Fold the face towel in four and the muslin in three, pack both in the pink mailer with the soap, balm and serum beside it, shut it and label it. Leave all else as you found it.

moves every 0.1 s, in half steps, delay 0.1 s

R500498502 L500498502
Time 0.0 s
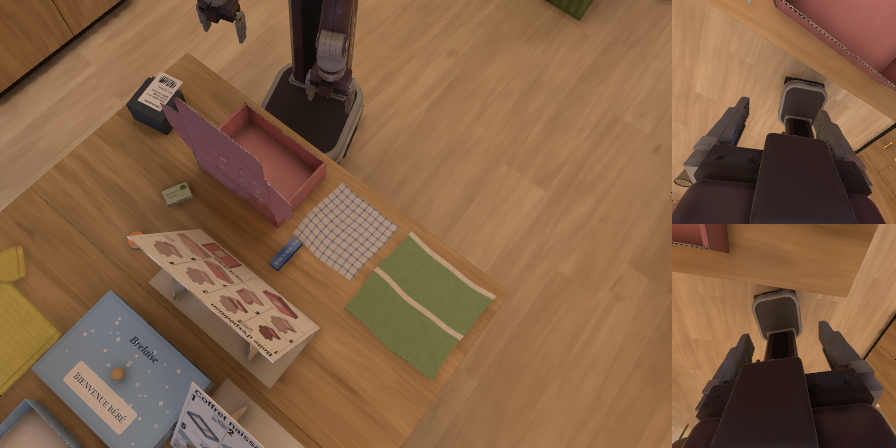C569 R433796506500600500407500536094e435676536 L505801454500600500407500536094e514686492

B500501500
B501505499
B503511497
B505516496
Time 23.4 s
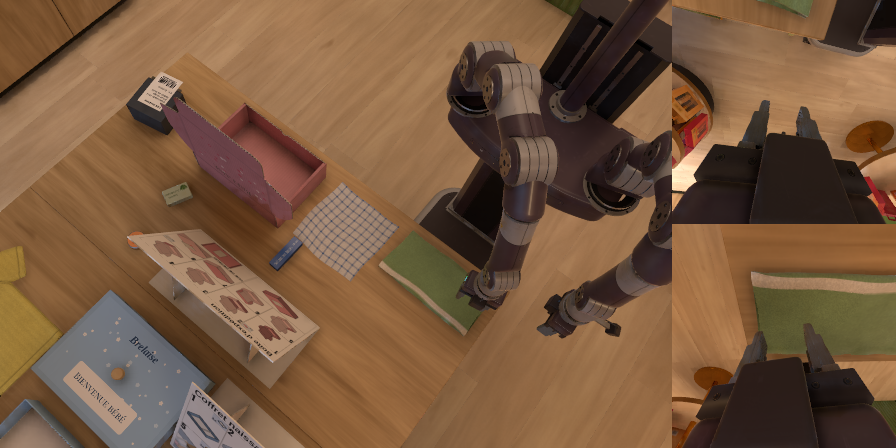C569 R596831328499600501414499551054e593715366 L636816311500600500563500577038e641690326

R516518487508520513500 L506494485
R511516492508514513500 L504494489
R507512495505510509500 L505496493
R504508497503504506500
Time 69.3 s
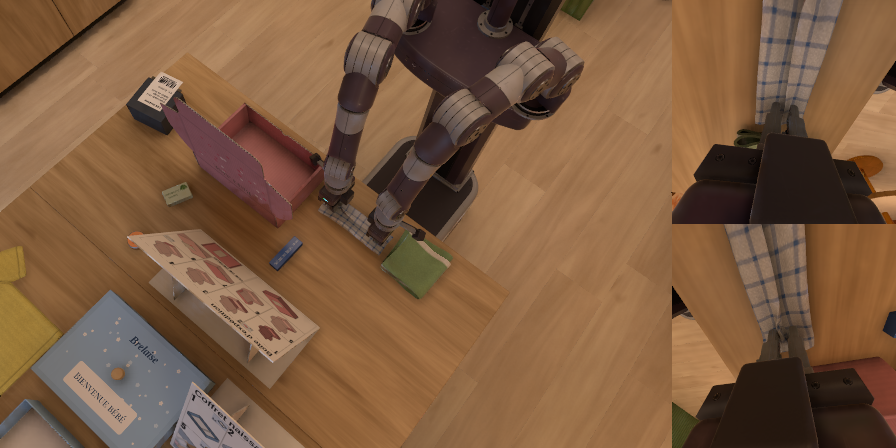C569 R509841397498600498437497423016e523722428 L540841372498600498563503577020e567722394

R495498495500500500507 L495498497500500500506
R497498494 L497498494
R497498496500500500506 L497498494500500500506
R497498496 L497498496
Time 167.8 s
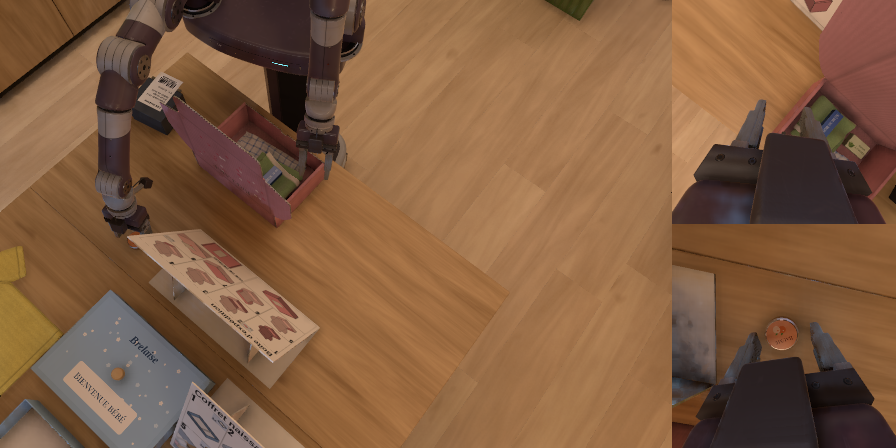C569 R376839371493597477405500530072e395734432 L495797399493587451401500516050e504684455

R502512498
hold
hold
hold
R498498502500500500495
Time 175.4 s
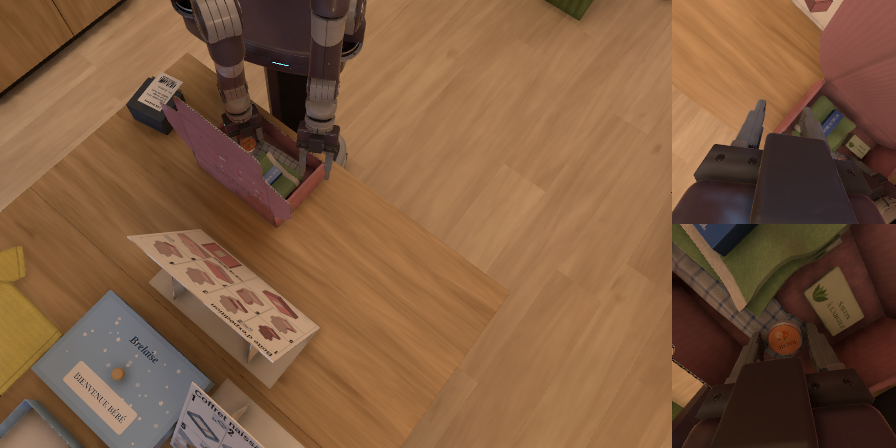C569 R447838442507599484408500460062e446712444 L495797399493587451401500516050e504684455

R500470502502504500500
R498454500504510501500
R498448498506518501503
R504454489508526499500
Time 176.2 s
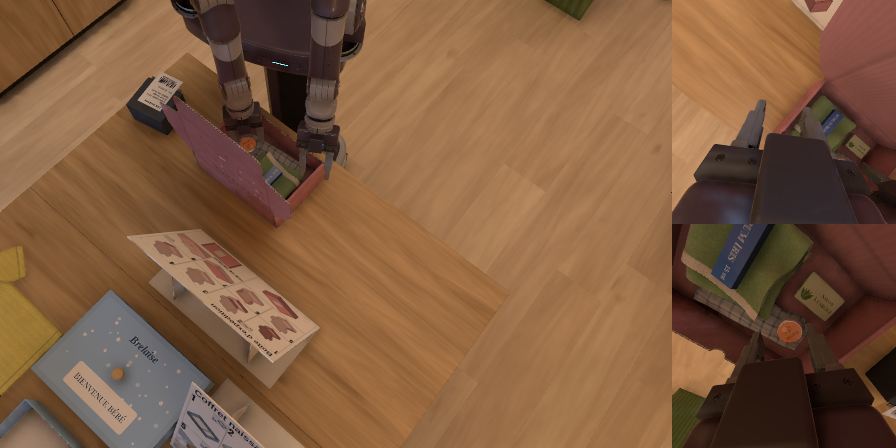C569 R449824438503600491401502485060e444698450 L495797399493587451401500516050e504684455

R518488475506528499500e511492482 Le500500502
R518492475504530499497
R518494473504532501500
R522496470504534501500
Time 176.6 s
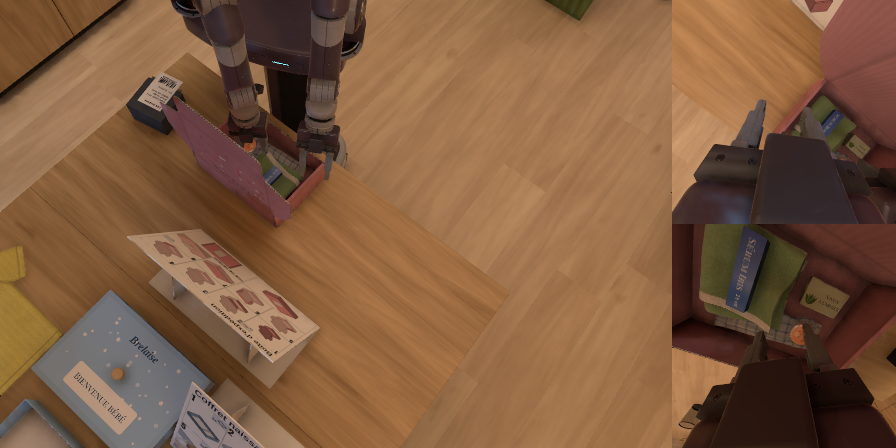C569 R454822432502600496401503512052e446697448 L495797399493587451401500516050e504684455

R524498470502536502500
R524502472502536500500
R524502470502534500500
R524504470502534500497
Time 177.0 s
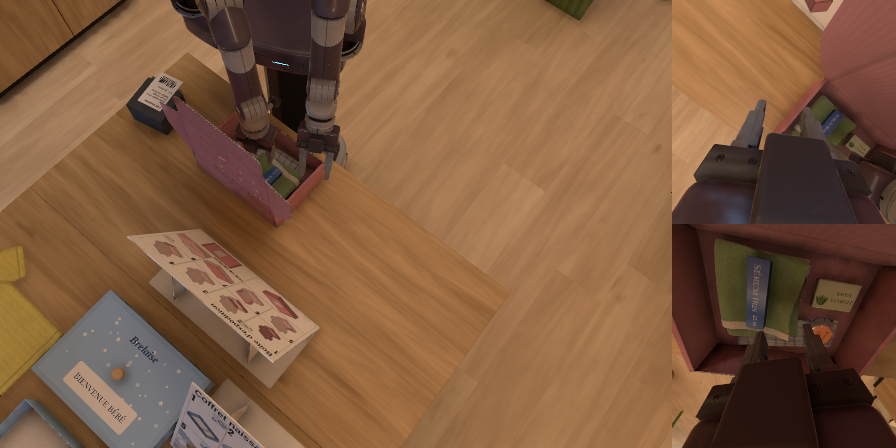C569 R459822425500600499407501538052e448699447 L495797399493587451401500516050e504684455

R525506468502536500500
R524510470500534500500
R519516477500530500500
R512522484500522500500
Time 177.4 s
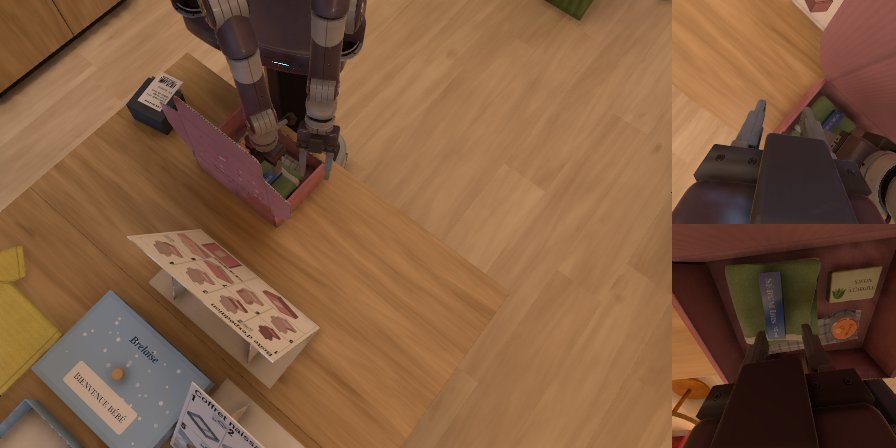C569 R464824418499600500420499560049e451703445 L495797399493587451401500516050e504684455

R507528493498514498500
R502524498498506498500
hold
R498500502
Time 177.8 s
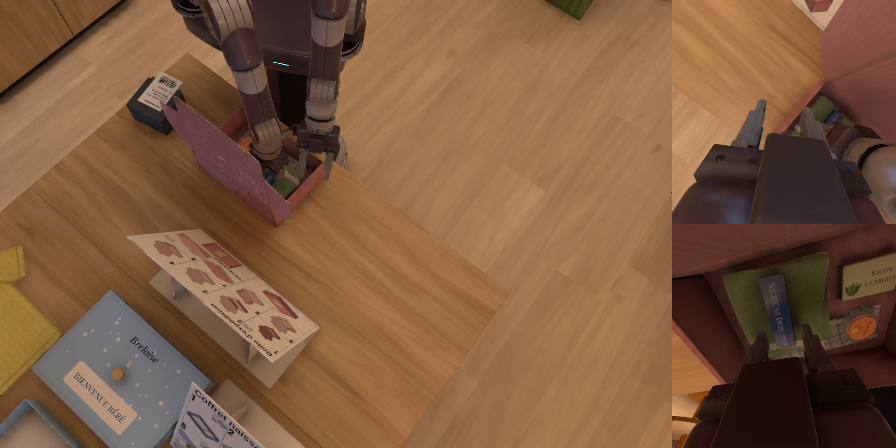C569 R466830416500600500426499567049e452709443 L495797399492587451401500516050e504684455

hold
hold
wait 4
R498508502
R498518502
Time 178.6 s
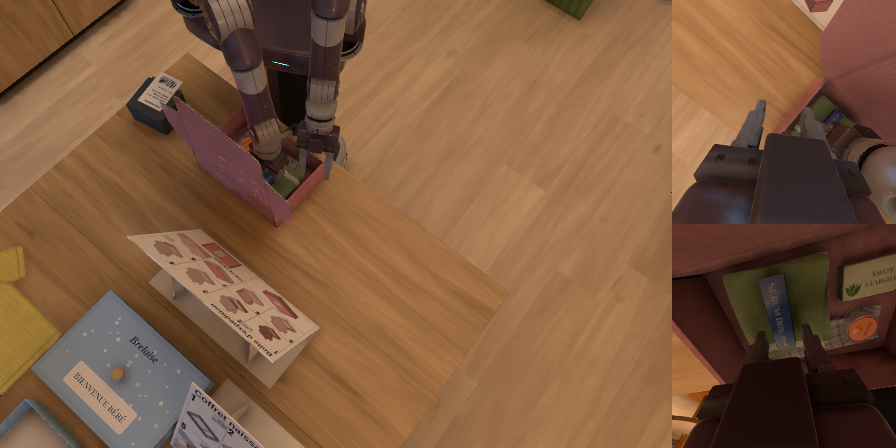C569 R466830416500600500426500567049e452709443 L495797399492587451401500516050e504684455

R498522502
R498520502
R500512502
hold
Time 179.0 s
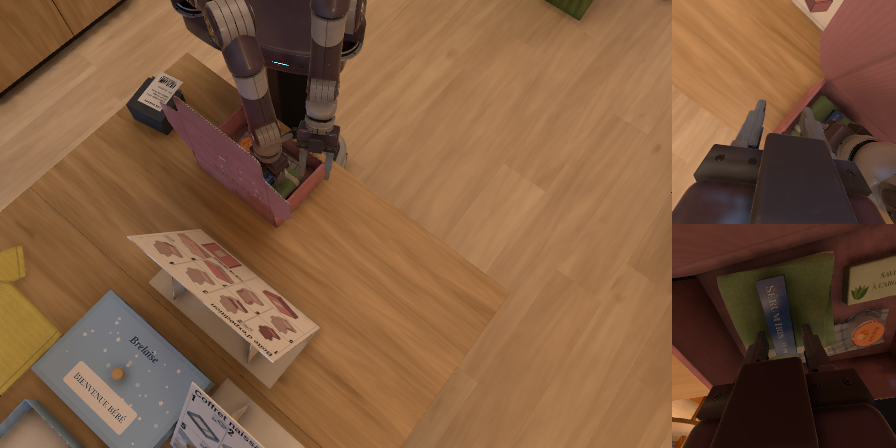C569 R465834416500600500426500567049e453713441 L495797399492587451401500516050e504684455

hold
R498498502
R498498502500500500495
hold
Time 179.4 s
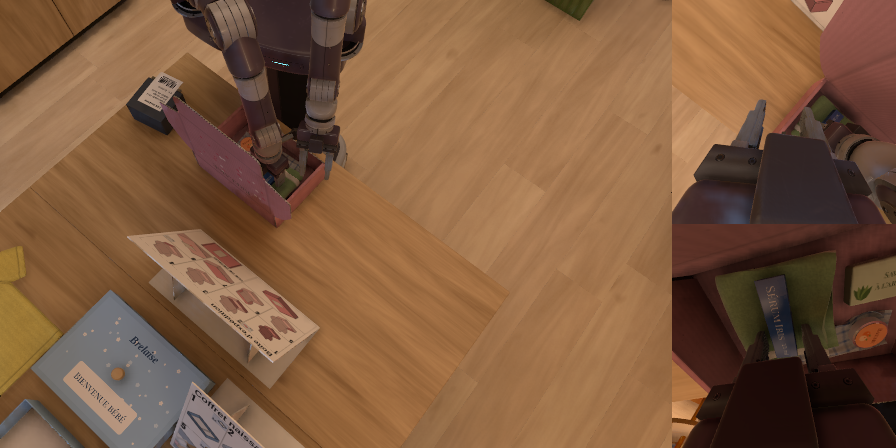C569 R466835416500600500426500567048e453714441 L495797399492587451401500516050e504684455

R498498502500500500495
hold
R498498502500500500495
hold
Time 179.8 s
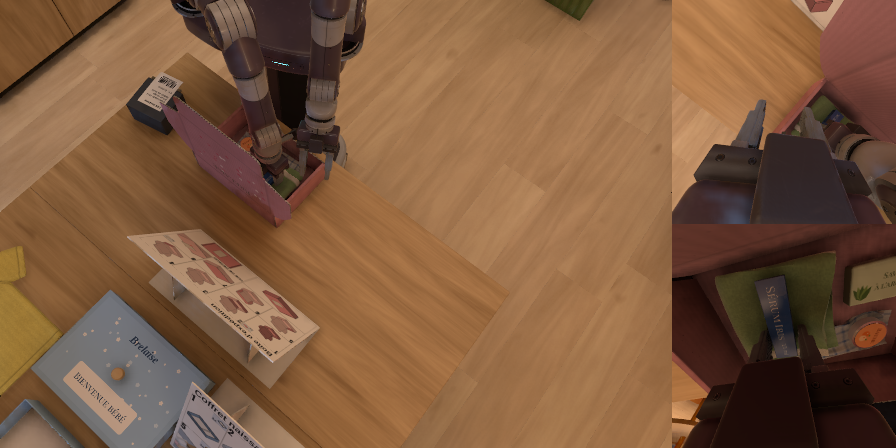C569 R466835416500600500426500567033e453714441 L495797399492587451401500516050e504684455

R500498502500500500495
hold
R498500502500500500495
hold
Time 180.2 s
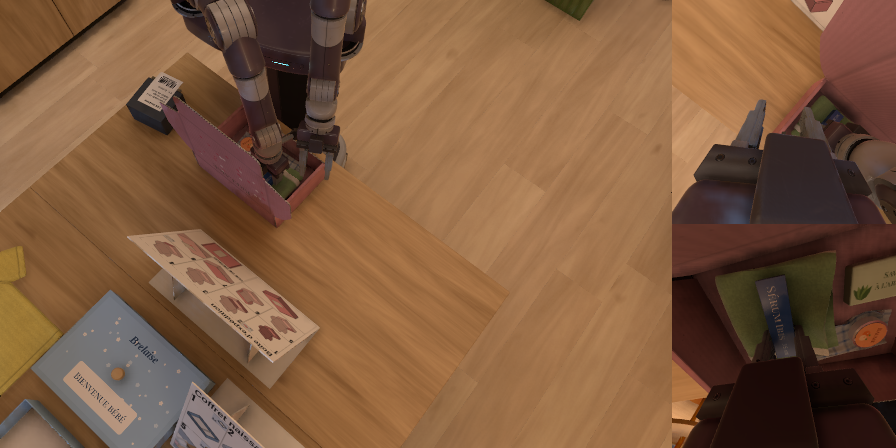C569 R466835416499600500426499567030e453714441 L495797399492587451401500516050e504684455

R498498502498500500495
R498498502498500498504
hold
hold
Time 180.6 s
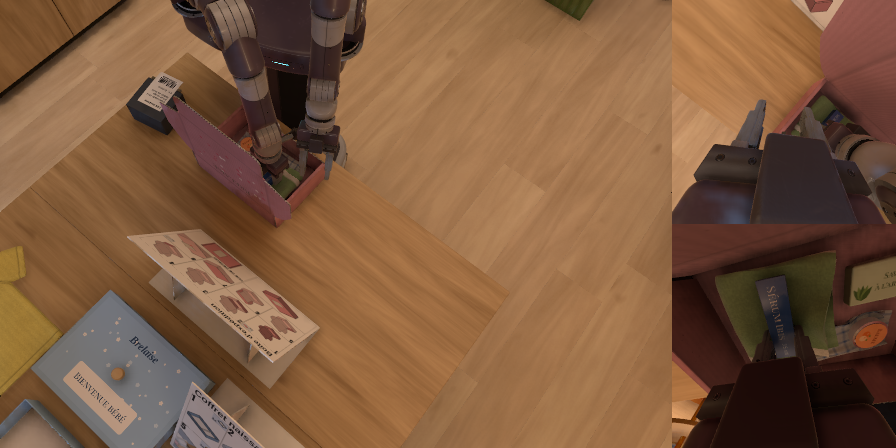C569 R466835416500600500426500567029e453714441 L495797399492587451401500516050e504684455

hold
R500482502
R499464504
R495446509
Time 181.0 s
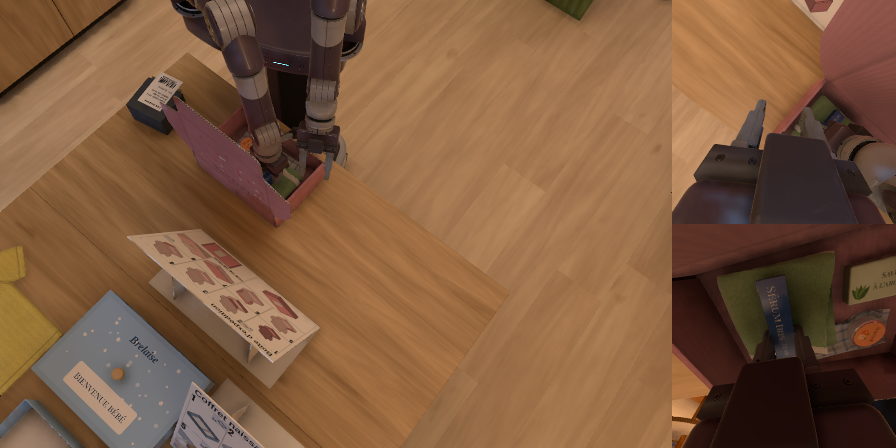C569 R466834416500600500426500567029e453713442 L495797399492587451401500516050e504684455

R494436513
R492430515502494502500
R493434517502486502500
R490446516500486500500
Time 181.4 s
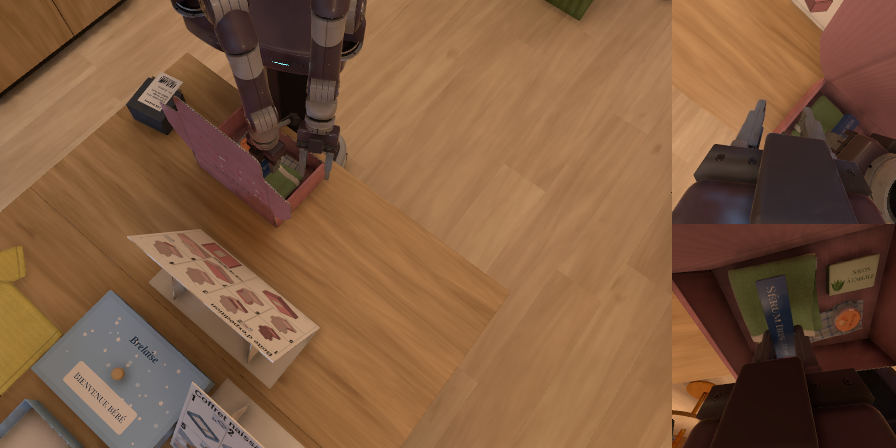C569 R465819418500600500424500565029e450701446 L495797399492587451401500516050e504684455

R490462514500488500500
R493478509
hold
hold
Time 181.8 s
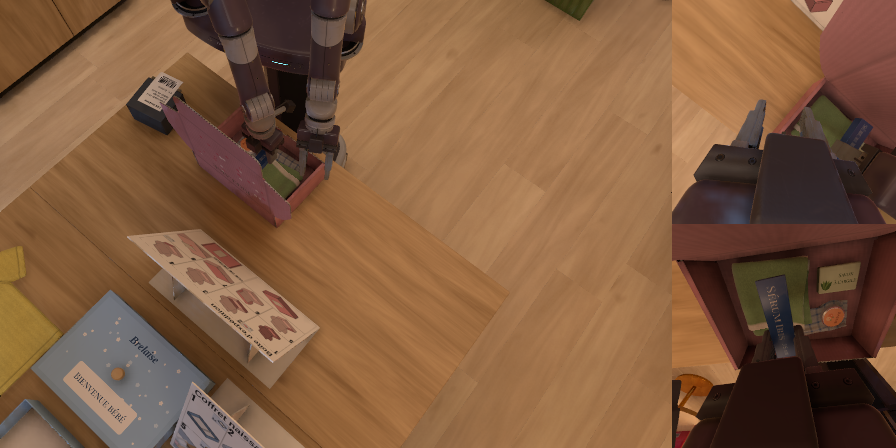C569 R463813420500600500419500559029e448694450 L495797399492587451401500516050e504684455

hold
B497501496
B489505484
B479510467
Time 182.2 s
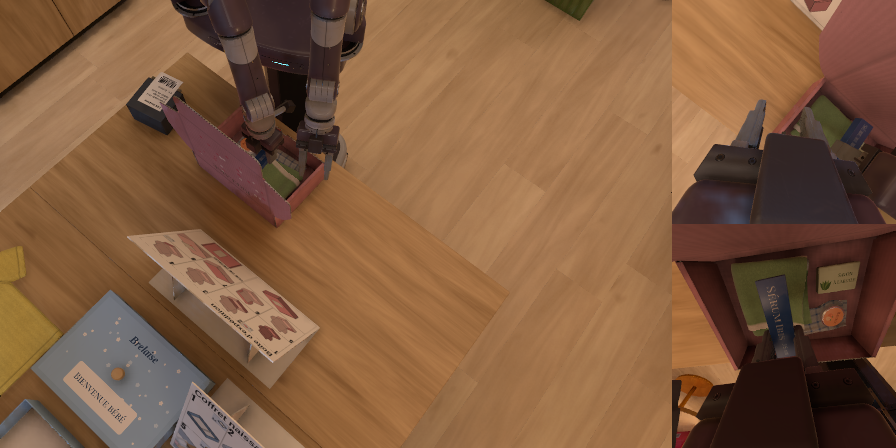C569 R463813421500600500420500560029e448694451 L494798399492587451401500517050e504684455

B469515452
B461519441
B457522434
B457522433
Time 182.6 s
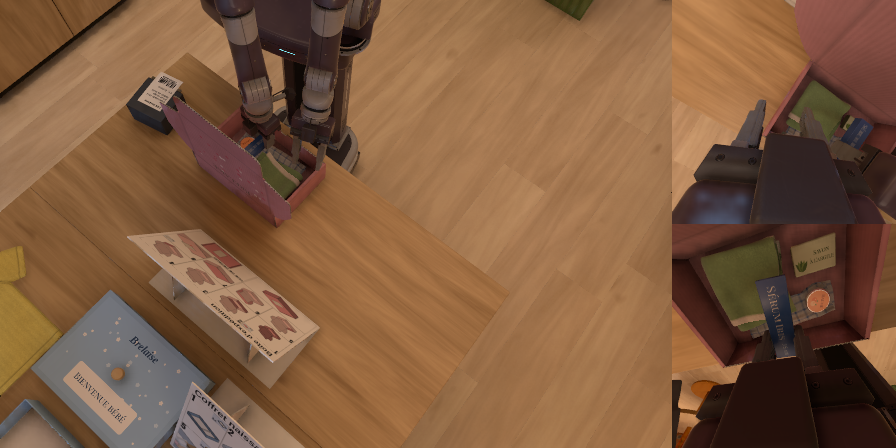C569 R461812434500600500430500571029e451694463 L489797408485587452405501531050e507684461

B460520438
B466517448
B475513461
B486507478
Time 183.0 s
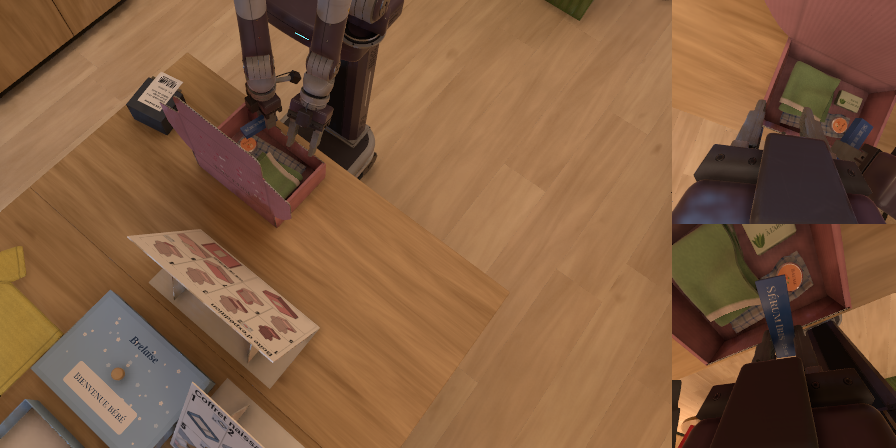C569 R462812447500600500442500581029e457694480 L486797417477587455411500546050e512684467

hold
hold
hold
hold
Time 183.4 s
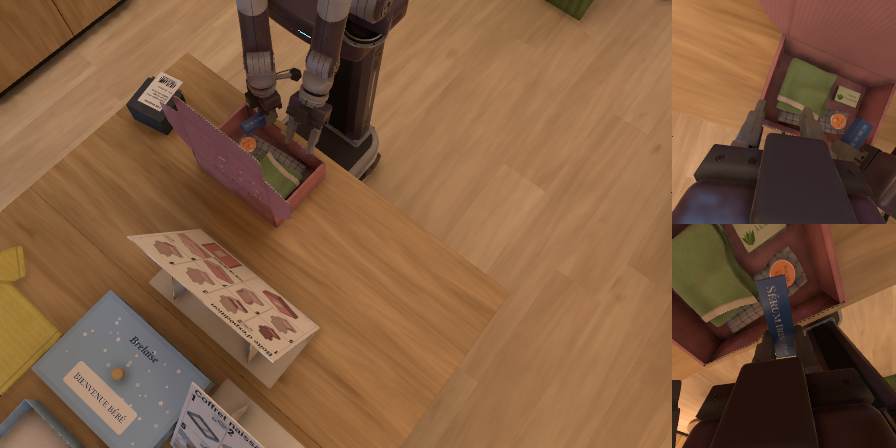C569 R462813450500600500445500584029e459694483 L485797419476587456413500549050e513684468

hold
hold
hold
hold
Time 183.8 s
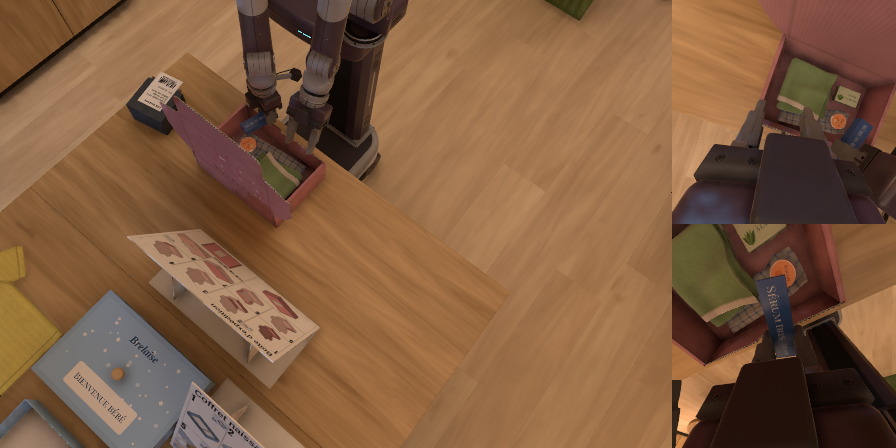C569 R463813450500600500445500583029e459694483 L485797419476587456413500549050e513684468

R492498503500494500500 L498500500502500500500
R484496504500488500500 L498502498504500497500e492498489
R477496506500480500500 L495504497506502497500
R470498505500474500500e490498502 L493506497507502495500e486498476
